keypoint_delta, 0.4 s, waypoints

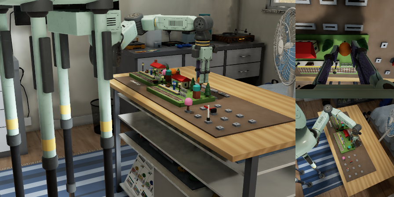R 244 379 1580, 0 100 0, 47 0 -88, 32. Base. Camera 478, 0 29 96, 100 0 0

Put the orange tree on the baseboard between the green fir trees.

R500515499504500494497500508 B500500500
